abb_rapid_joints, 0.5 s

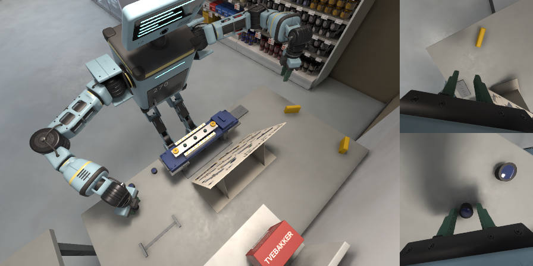R joints 109 74 -103 95 -94 70 -15, 456 -487 18, 0 0 -100, -60 80 0, 45. L joints 141 67 -106 91 -81 97 75, 500 459 246, 0 1 -100, 79 -61 -1, 36. Torso joints 407. Base. Camera 833 -331 887, -46 32 -83, 64 76 -7
T_ROB_R: MoveAbsJ [108.5,74.3,-103.0,95.0,-94.2,69.7,-15.5], vmax, fine, tool0;
T_ROB_R: g_MoveTo 45.3;
T_ROB_L: MoveAbsJ [141.1,67.3,-106.1,91.0,-81.3,96.7,75.0], vmax, fine, tool0;
T_ROB_L: g_MoveTo 35.5;
Set_torso [407.0];
Set_base [0.0,0.0,0.0];

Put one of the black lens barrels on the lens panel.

T_ROB_R: MoveAbsJ [108.5,74.4,-103.0,95.0,-94.3,69.7,-15.4], vmax, fine, tool0;
T_ROB_R: g_MoveTo 8.2;
Set_base [0.2,0.0,0.0];
